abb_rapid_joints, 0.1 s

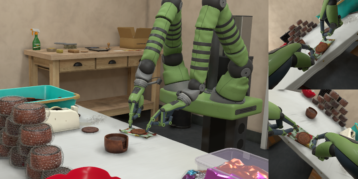R joints -57 51 -35 116 -27 -1 46, 551 35 34, -10 -2 -99, 97 24 -10, 0, tips 35 91 108, 32 119 143, 5 30 68. L joints -24 38 -30 142 -10 -45 -2, 530 193 10, 21 -4 -98, -96 18 -21, 0, tips 35 -91 108, 32 -120 143, 6 -30 68. Torso joints 389. Camera 1652 1312 502, -63 -75 -19, -77 64 3
T_ROB_R: MoveAbsJ [-57.1,51.4,-35.3,116.2,-27.4,-0.8,46.0], vmax, fine, tool0;
T_ROB_R: g_MoveTo 0.0;
T_ROB_R: Set_thumb [35.0,90.9,108.4];
T_ROB_R: Set_index [31.6,118.6,143.5];
T_ROB_R: Set_middle [5.3,30.3,68.1];
T_ROB_L: MoveAbsJ [-23.8,38.0,-29.7,141.9,-9.7,-45.1,-2.3], vmax, fine, tool0;
T_ROB_L: g_MoveTo 0.0;
T_ROB_L: Set_thumb [35.2,-91.2,108.4];
T_ROB_L: Set_index [31.9,-120.4,142.9];
T_ROB_L: Set_middle [5.8,-30.2,67.5];
Set_torso [388.6];

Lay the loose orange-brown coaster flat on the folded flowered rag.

T_ROB_R: MoveAbsJ [-55.2,45.3,-33.8,117.0,-29.5,3.0,43.3], vmax, fine, tool0;
T_ROB_R: Set_thumb [35.0,90.8,108.3];
T_ROB_R: Set_index [29.5,118.6,143.5];
T_ROB_R: Set_middle [5.3,30.3,68.0];
T_ROB_L: MoveAbsJ [-24.5,29.9,-31.3,141.8,-13.1,-35.9,-3.3], vmax, fine, tool0;
T_ROB_L: Set_thumb [35.1,-91.3,108.2];
T_ROB_L: Set_index [29.9,-119.4,143.9];
T_ROB_L: Set_middle [5.9,-30.2,67.4];
